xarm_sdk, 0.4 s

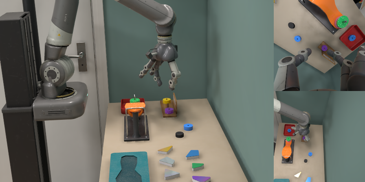R 511 -14 170, -1 0 -100, -61 79 1, 51, tips 0 -38 176, 30 125 157, 0 36 178, -30 124 157. Camera 374 -1842 755, 1 95 -32, 100 -2 -4
arm.set_servo_cartesian([510.6, -13.8, 169.6, 179.6, -0.2, -142.5])
arm.set_gripper_position(286)
arm.move_thumb(0.0, -38.4, 175.9)
arm.move_index(30.3, 124.5, 157.2)
arm.move_middle(0.0, 36.1, 178.4)
arm.move_ring(-30.3, 124.5, 156.9)

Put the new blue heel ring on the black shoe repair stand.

arm.set_servo_cartesian([549.8, -69.6, 150.7, 180.0, -0.1, -142.5])
arm.move_thumb(0.0, -37.7, 175.8)
arm.move_index(30.3, 124.5, 157.3)
arm.move_middle(0.0, 36.0, 178.4)
